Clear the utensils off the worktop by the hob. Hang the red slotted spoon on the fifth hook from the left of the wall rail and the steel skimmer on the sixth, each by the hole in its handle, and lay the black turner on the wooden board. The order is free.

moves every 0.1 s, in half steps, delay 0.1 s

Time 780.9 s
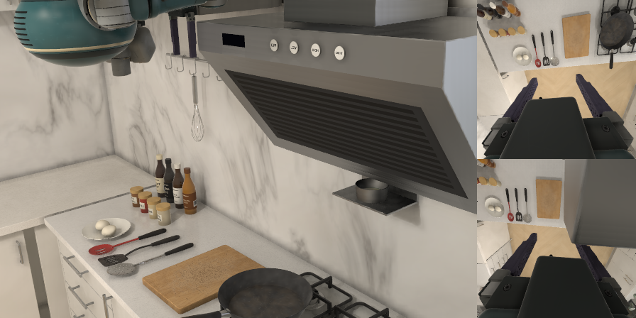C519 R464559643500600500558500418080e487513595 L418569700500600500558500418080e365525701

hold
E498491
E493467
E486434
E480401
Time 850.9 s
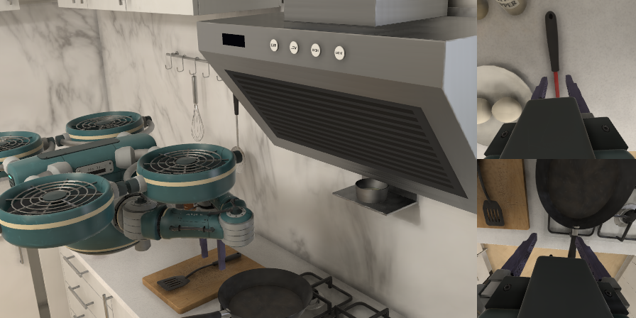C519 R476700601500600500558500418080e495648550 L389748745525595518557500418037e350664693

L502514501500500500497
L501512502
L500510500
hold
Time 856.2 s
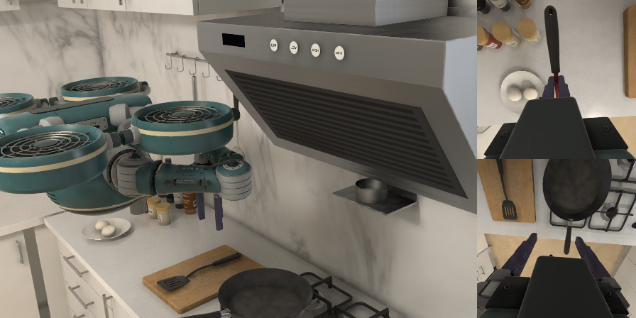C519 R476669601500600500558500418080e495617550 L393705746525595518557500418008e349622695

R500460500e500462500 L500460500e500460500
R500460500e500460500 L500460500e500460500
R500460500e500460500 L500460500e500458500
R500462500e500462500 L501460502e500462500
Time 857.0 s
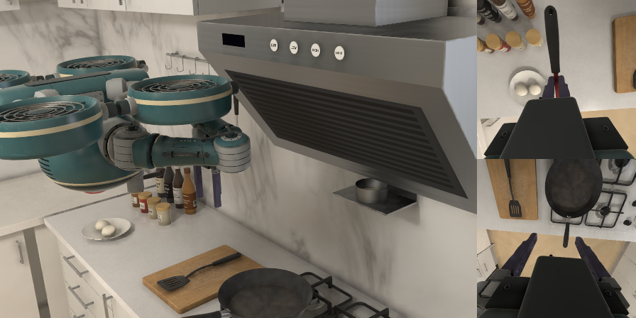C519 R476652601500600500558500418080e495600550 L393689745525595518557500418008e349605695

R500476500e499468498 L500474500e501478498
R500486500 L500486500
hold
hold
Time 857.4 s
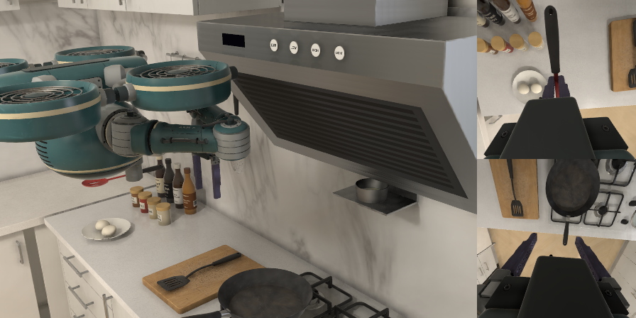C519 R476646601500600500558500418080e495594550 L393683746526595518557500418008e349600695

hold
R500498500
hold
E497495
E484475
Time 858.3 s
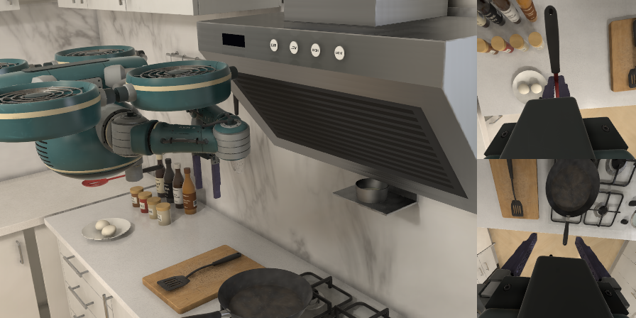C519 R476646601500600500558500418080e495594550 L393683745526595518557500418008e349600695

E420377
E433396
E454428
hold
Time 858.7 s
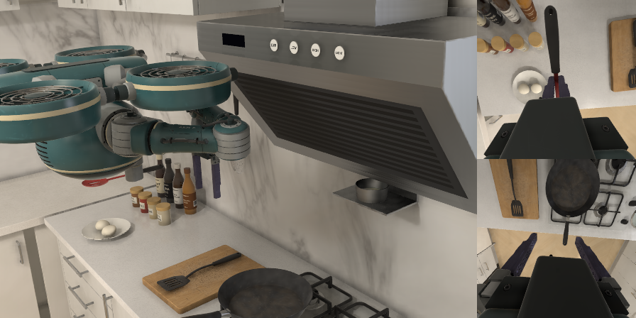C519 R476646601500600500558500418080e495594550 L393683745526595518557500418008e349600695

hold
hold
hold
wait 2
L503496500
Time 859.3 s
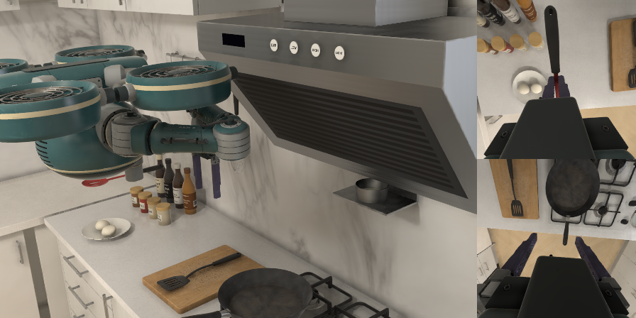C519 R476646601500600500558500418080e495594550 L393683745526595518557500418008e349600695

L517484502
L535472503501498499500
L545464505503498497500
L548462507504500496500
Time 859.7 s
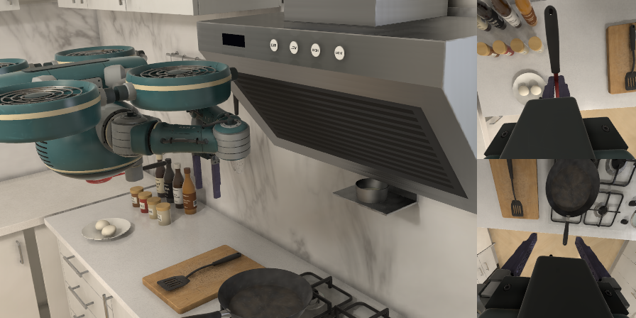C519 R476646601500600500558500418080e495594550 L398679746526595518558500418008e349601695

L548458507503500494500
L551452507503500494500
L554448507504500496500
L555446506506500494500
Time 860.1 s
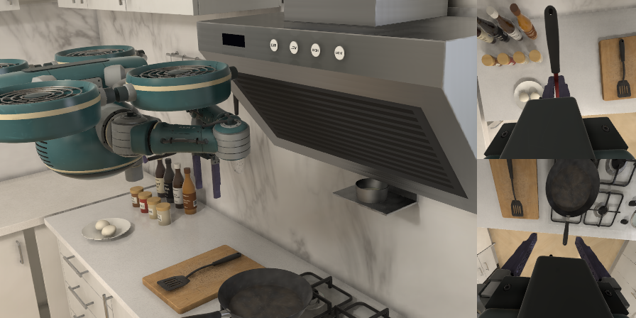C519 R476646601500600500558500418080e495594550 L408669747529593521558500418008e352604696

L558440506504500493500
L558436506504500493500
L558434506504500493500
L555434506504502493500
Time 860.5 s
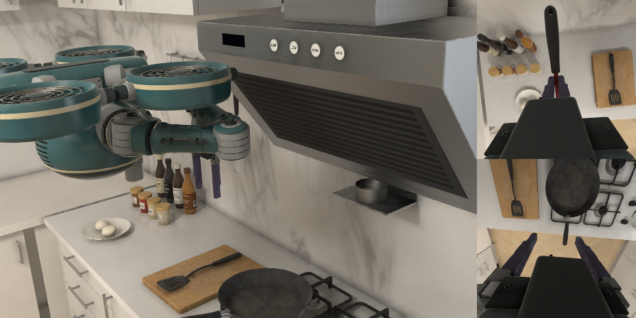C519 R476646601500600500558500418080e495594550 L421656749533591524558500419008e358607698

L553430509504502493500
L550428509506500494500
L548428507507500493500
L544430506505500491500
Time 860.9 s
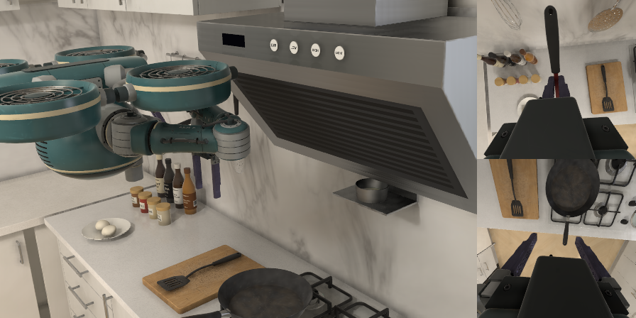C519 R476646601500600500558500418080e495594550 L432641750537589527557500418008e368607701

L541432506504500493500
L538436503504500493500
L534440502505500491500
L530442501505500491500
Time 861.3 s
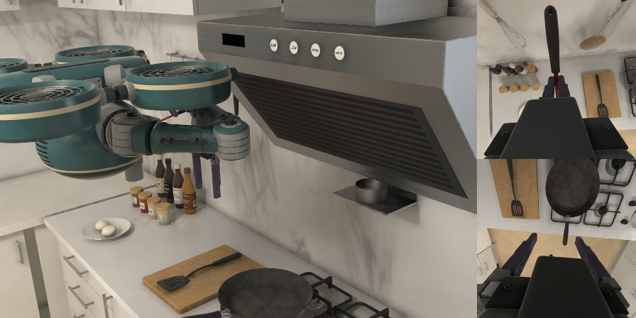C519 R476646601500600500558500418080e495594550 L440627751542586530557500418008e377603702

L527444501506500494500
L525448499506500494500
L521454498505500491500
L520460497505500491500
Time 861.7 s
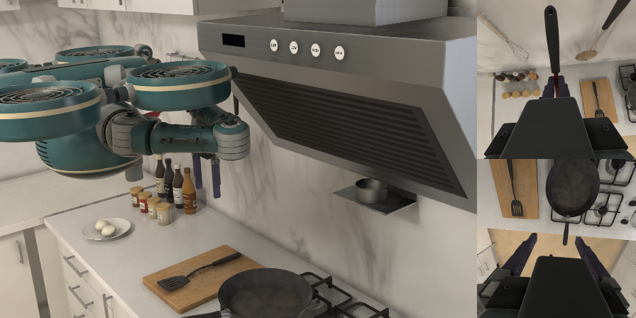C519 R476646601500600500558500418080e495594550 L446615751546582533558500418008e383599703

L518466498504500493500
L517472497503500494500
L513476495504500496500
L511480494504500496500
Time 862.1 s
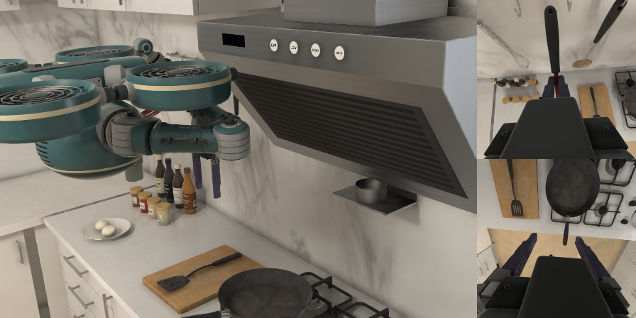C519 R476646601500600500558500418080e495594550 L450608750550579535558500418008e386597703

L511484494
L508486494
L506490494
L504492493
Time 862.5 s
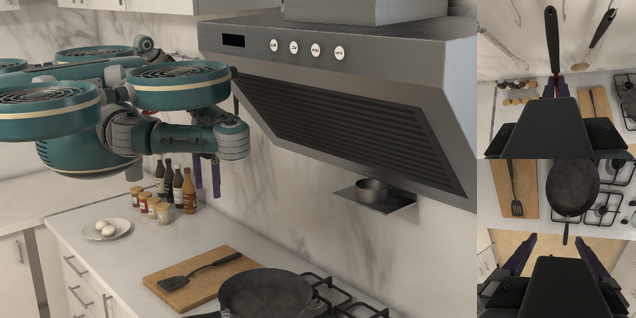C519 R476646601500600500558500418080e495594550 L452605749551578536558500418008e387596703

L504494493
L506496494
hold
hold
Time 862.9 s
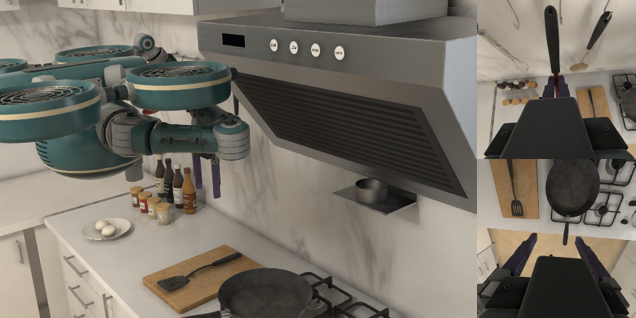C519 R476646601500600500558500418080e495594550 L453604748551578536558500418008e388595703

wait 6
L501500496
L504500490
L507500490
L508500488
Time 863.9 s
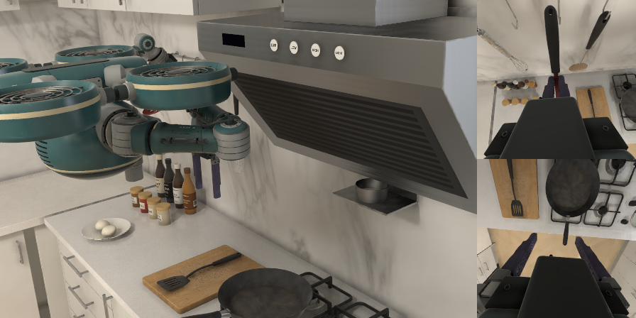C519 R476646601500600500558500418080e495594550 L453604747551578537558500418008e388595703

L507500490
L507500490
L505500491
L506500494
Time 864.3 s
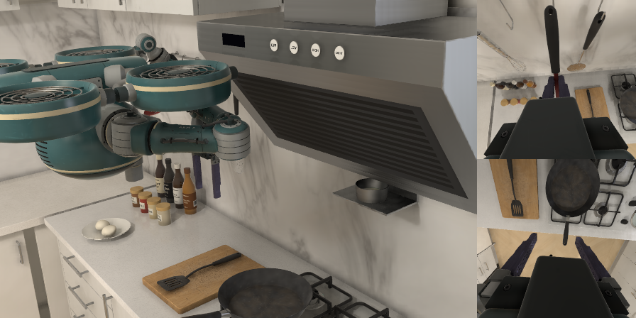C519 R476646601500600500558500418080e495594550 L455604745551578536558500418008e389596703

L503502497
L501502499
hold
hold
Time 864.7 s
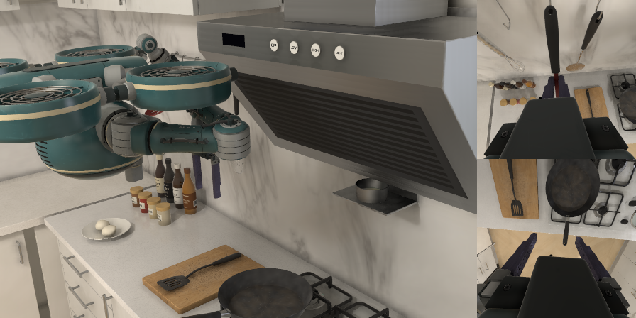C519 R476646601500600500558500418080e495594550 L455605744551578536558500418008e390596702

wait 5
L500500500
L500502503
L500506503
L501508501
L501508499
L500508500
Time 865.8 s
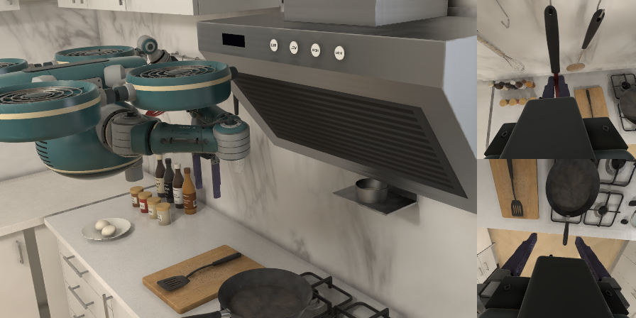C519 R476646601500600500558500418080e495594550 L456606744551578536558500418008e389597702

L501508501
L501508501
hold
L500502500
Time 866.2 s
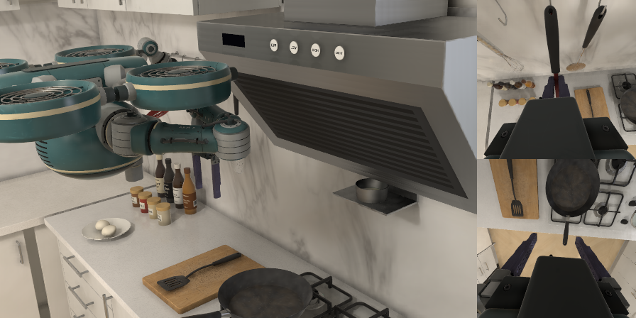C519 R476646601500600500558500418080e495594550 L456608744551578536558500418008e389598702

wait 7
L500502500
L501506501
L503508503501500499500
L504510501504500496500
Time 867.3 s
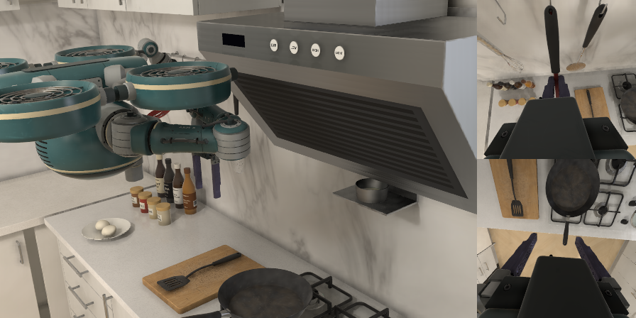C519 R476646601500600500558500418080e495594550 L456608744551578536558500418008e389599702

L504514504507500490500
L506518506508500486500
L509522505511500483500
L511524505512500481500e457528495
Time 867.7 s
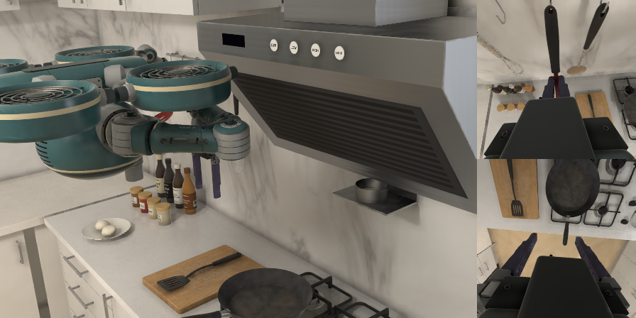C519 R476646601500600500558500418080e495594550 L457612745556572540558500418008e385603702

L511524505512500481500
L511520505512500484500
L507512504508500488500
hold
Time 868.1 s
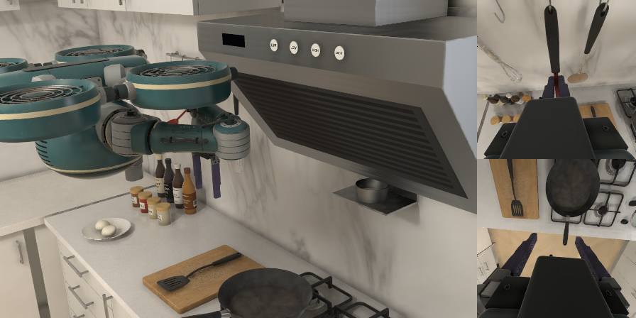C519 R476646601500600500558500418080e495593550 L460617746565560546558500418008e377609701

hold
hold
hold
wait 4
L507510507507500493500
